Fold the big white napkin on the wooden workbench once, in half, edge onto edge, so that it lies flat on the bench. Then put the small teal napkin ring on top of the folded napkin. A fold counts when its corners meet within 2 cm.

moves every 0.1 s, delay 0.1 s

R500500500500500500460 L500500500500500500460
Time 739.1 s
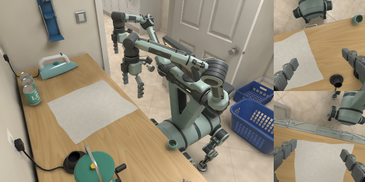C538 R473633510500600500553500416116e515601578 L493632425500600500554500416116e571593400

R499500500500503501460 L499500500500502500460
R497501499500506501460 L498501499499504500460
R495502497500510502500 L496502499498507501500
R492503496499513503500 L495503499498510501460
R491503496499515504460 L494503499497512501460
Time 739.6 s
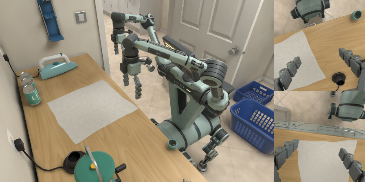C538 R472633509498600500543501410104e516600577 L492632424499600498546499411098e571593400

R489503496498517504460 L492503498497512501460
R488503495498518504460e500497496 L491504498497513501460
R487504493498518504460e494500497 L491504498496513501466
R486505493498518504473e494500496 L490504498496513501500
R485505494497518504500e492502497 L490504498497513501500
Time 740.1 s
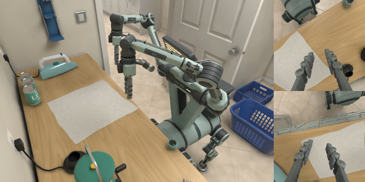C538 R465636506490600499511500401033e516599575 L487634423496600492523493403028e567595400

R484504492497518504500e491502496 L489505497497513500500
R483504492497518503500e492500495 L488505498496513500500
R483505492497517503500e490502496 L488505498496513500500
R483505492496517504500e489504496 L488504497496512500500
R482506491496518504500e487505497 L487505497496512500500
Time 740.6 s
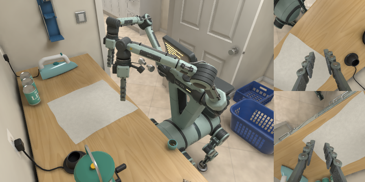C538 R456638502483599498476494403028e511599572 L481637422494599487498487401028e562597401

R481506491496518504500e489502494 L486505498496513500500
R480506491495517504500e490502494 L486505498496513500500
R480505490495517504500e488504494 L486505497496513499500
R480505490495517504500e486505494 L485505497496513499500
R479506490495517504500e486506494 L485506497496512499500
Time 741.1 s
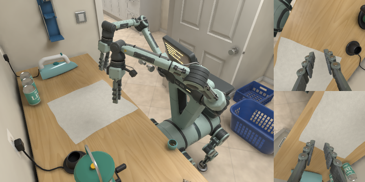C538 R445641496475597497446484418028e505601569 L473639420491598481473480406028e557600403

R479506490494517503500e489503493 L485506497496512499500
R479507490494517503500e488504493 L485506497495513499500
R479507490494517504500e488505493 L485506497495513499500
R478507490493517504500e489505492 L484507497495512499500
R478506490493517504500e487506492 L485506497496512499500
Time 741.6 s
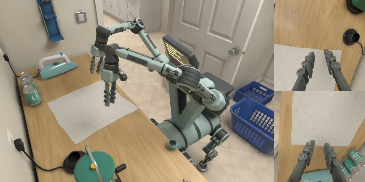C538 R433645490468595496423472442028e498603564 L464643418489596476451473417028e550604406

R478506490493517504500e488505491 L485506496496513498500
R478507490493516503500e491502490 L484507496495513498500
R478507489493516503500e488506491 L484507497495512498500
R478507490493516504500e487507491 L485506497495512498500
R478507490492516504500 L485507496495512498500
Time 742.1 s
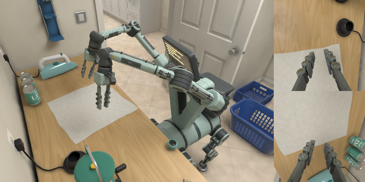C538 R421649484461592495411462474028e491606558 L456647416486595470432469434028e544608410

R479507490491516504500e491505491 L485507496495512498500
R479507490491516503500e487509492 L485507496495512498500
R479508490491516503500e489507491 L485507497494512498500
R479507490491516504500e491505490 L485508497494512498500
R479507491491516504500e489509491 L486507496495512497500
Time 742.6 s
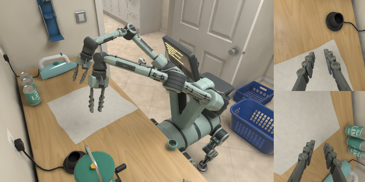C538 R409653479454589494411455510028e485609553 L447651414483592465417467455028e538613414

R480508491491515503500e489509491 L486507496495512497500
R480509491491515503500e492505491 L486508496494512497500
R481507491490515503500e493505491 L487507496494512497500
R482507492490515503500e490511493 L487508496495512496500
R482508493490515503500e490511494 L487508496495511496500
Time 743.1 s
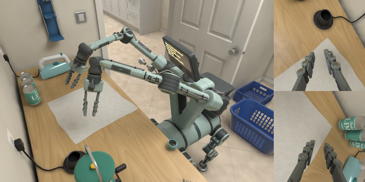C538 R398657474448585493422456544028e480613547 L440655412481589460407470479028e533618418

R482508493489515503500 L488508496494511497500
R483507493489515504500 L489507496494511497500
R484507493490515504500 L490508497494512496500
R484509494489514503500 L490509496494512496500
R486508494488514503500 L490508496494511496500
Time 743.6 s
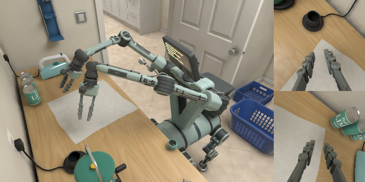C538 R388661469441580493441464572028e476616542 L433659410478586455403477503028e529623422

R487507495488514503500 L491508496494511495500
R487508495489514503500 L492509496494511495500
R488509496488514503500 L493508495493511496500
R489508496488513503500e496507498 L493508496494511496500
R490507497488513502500 L494508496494510495500
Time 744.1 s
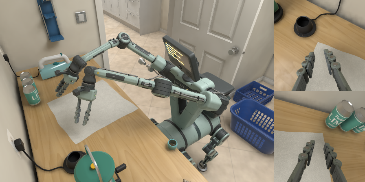C538 R381666467435575492465480592028e474618538 L429664407476583450404488526028e527628424

R492507498488512502500 L495508496494510495500
R494507498490510502500 L497506496495509496500e501497498
R496505499492508502500 L499505497496506497500
R497503499494506501500 L499504499497504498500
R498502501497504501500 L499502499498503498500
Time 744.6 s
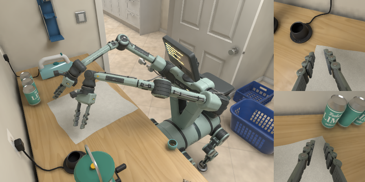C538 R377670466431572491485498599028e473620538 L427668405474580446409499542028e526629423

hold
hold
hold
R499500499 L500501500
R494503499 L498504496
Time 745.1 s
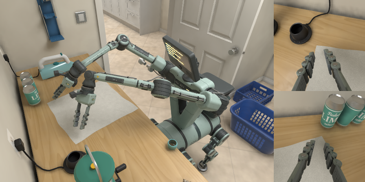C538 R377670466430571491487500599028e473620537 L427668405474580445410501543028e526629423

R489507499 L495508491
R483511499 L493513487e495514494
R480513498499499500500 L492515485500500501500e495515492
R481513498 L493516484e496512495
R485513500500500500500 L494515488
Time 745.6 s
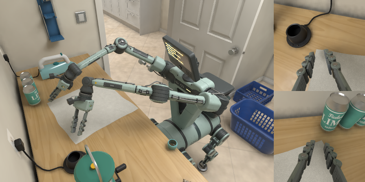C538 R369675465431571490486500599028e470624533 L424674399474580445410500543028e524634421

R490510499 L497512493500500500500
R495507499 L498509497
R499504500
L500501500
hold
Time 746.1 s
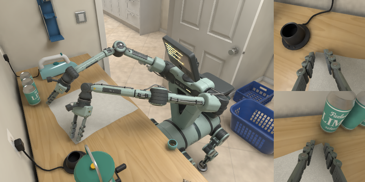C538 R365679465431571490487500599028e468628530 L422679396474580446410500543028e523638421

hold
hold
R499502500 L500502500
R499504501 L500504499
R499506501 L500505499
R499505501 L500504499
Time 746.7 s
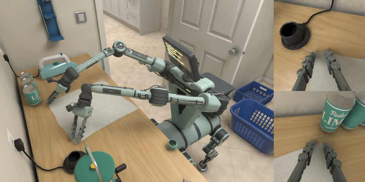C538 R365680465430571491487500599028e468629530 L422680396474580446410500543028e523638420

R499505500 L500504500
R500505500 L500505500
R500504500 L499505500
R500505500 L499505500
R500507500 L499507500
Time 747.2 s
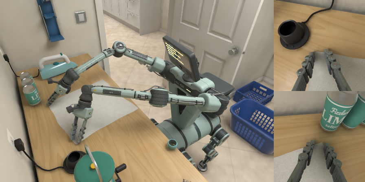C538 R364682465430571490487500599028e467629530 L423682396473579445410500543028e523639419

R499501500 L499501500
R499501500
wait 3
L500501500
hold
R499502500
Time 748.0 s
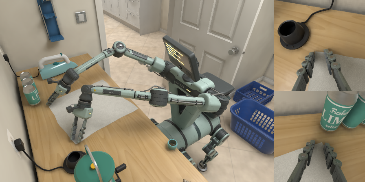C538 R364682465430571490487500599028e467629530 L422682396474579445410500543028e523639419

L500502500
R499503500 L499502499
R499503499 L499502500
R500503498 L498502502
R501504496 L496503503
R502504495 L495503503
R501504496 L496503503
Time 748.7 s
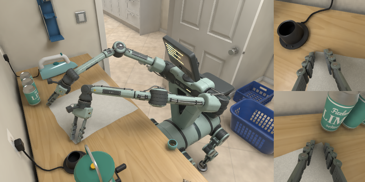C538 R365682464430571491487500599028e467629529 L422682396474579445410500543028e522640421

hold
R500504499
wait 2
R500505499500500499490 L499503501501500500490
R499505499500500499490 L499504501501500500490
R499505499500500499490 L498504500501500499490
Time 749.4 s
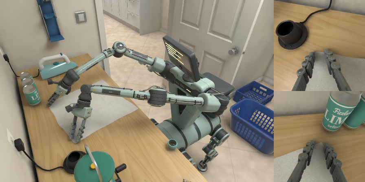C538 R365682463430571491487500599028e468629529 L421682397473579445410499543028e522642423

hold
R498506500500500499490 L499503501500500500490
R498506500500500499491 L500503500500500500491
R499506500500500500491 L499504500500500500491
R499506500500500500491 L499504500500500500491
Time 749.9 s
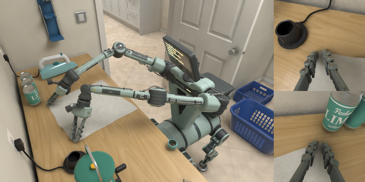C538 R365682463430571491487500599018e467630528 L421682397474580446410500543017e521642423

R498506500500500499500 L499503500500500499495
R498505500500500499494
R499505501 L499503499
hold
R499505500500500499495
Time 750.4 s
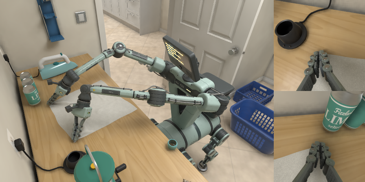C538 R365682463430570490487500599003e467630529 L421682397474580445410500543002e521643424

hold
R498506500
hold
R499505500
hold
hold
R499506500
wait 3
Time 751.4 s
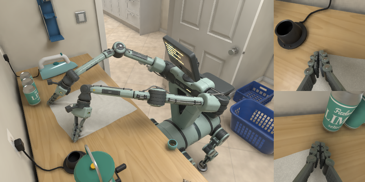C538 R365682463430571490487500599001e467630528 L421682397474580445410500543002e521643424

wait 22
R498506500
hold
R499506501
hold
hold
hold
hold
Re496509503 L499502499500500500505
hold
hold
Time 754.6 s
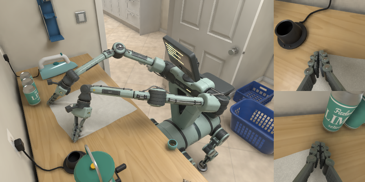C538 R365682463430571490487501599001e467631529 L421682397474580445410500543002e521643424

hold
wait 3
L499502499501500500495
hold
hold
hold
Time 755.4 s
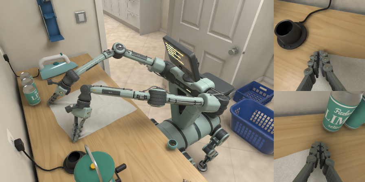C538 R365682463430570490487501599001e466632530 L421682397473580446410499543004e521642423

hold
hold
hold
hold
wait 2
R501498501500502498500 L500495502500498501500
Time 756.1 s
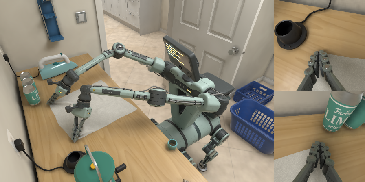C538 R365682463430570490487501599001e466632530 L421682397473580446410499543001e521642423

R503489502499503498500 L502486504501497502500
R505476504498504498500 L506475505502495504500
R508466506496506497500e504490504 L509467506503492506500
R511463509495508496500e505489505 L512463508504489507500
R512463512494511496500e507487504 L514463510506487506500
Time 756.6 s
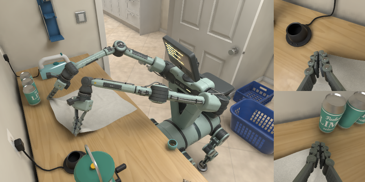C538 R368671465433573492495506600001e468628530 L424670400473580446406491534001e523636423

R514466513494512495500e507487503 L517466511507486505500
R515471513494512495500e506487502 L517472512507485505500
R515477513494513495500e506489503 L517478512507484505500
R515482513494514495500 L517483513507484504500
R515487514495513495500 L517486512506484504500
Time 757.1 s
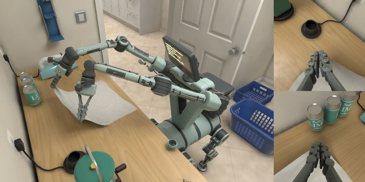C538 R376655472439579498519517597001e472621533 L433654406479584450403478504001e526628426

R515490514495513496500 L516490513506484504500
R515493513495514496500 L517493512505484504500
R515495513495514496500 L517496513505484503500
R516497513495514496500 L517497512505483502500
R516499514495514496500 L517499513505483502500
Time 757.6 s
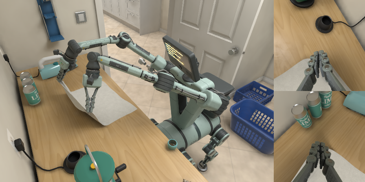C538 R384650480445583505545524586001e475617537 L442650413487588454408472472001e529622427

R516501514496514496500 L517501513505483501500
R517503513496514496500e502500509 L517503512505483501500e502495502
R516504514496515497500 L516505514504483501500
R516506514496515497500 L516505513503483500500
R517507513497514497500 L517507513503483500500
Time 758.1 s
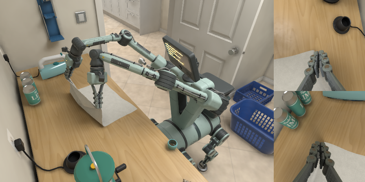C538 R393651488453587512568528568001e477615543 L451651421499591459424473442001e531620427

R516508513497514497500 L517509514502482501500
R516510513497515497500 L517509513502482502500
R516510513497515498500 L516511513502483502500
R517511513498515498500 L516512513501482501500
R517513513498515498500e501504511 L516512514501482501500e503497495
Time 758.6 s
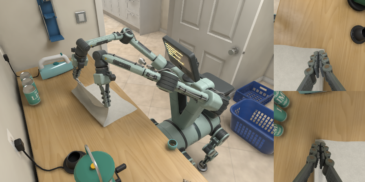C538 R403656495461590518585528544001e480614549 L460656429509593463448473419001e532618423

R516514513498515498500 L516514514501482501500e504496494
R516515513498515498500 L516515514500482501500
R517515513499515499500 L516516514500482501500
R517517513499515499500 L516517514500482501500
R517517512499515499500 L516517514500483501500
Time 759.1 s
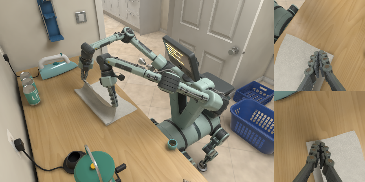C538 R412665502469592525595527517001e481616555 L469664437518593468480472406001e533617419

R516518513499515499500 L515518514499483501500
R515518512500514499500 L514518512499483500500e500501498
R514518511500513500500 L513518511499485500500
R512515509500511500500 L511515510499488500500
R509511507500508500500e499505505 L508512507499490500500
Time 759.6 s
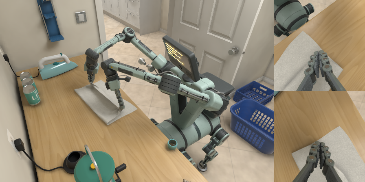C538 R421675509477592531596527492001e482618560 L477674444526593473509470405001e534618417

R504506503500505500500e498505502 L504507504
R501502501 L501502501500498500500
hold
hold
hold
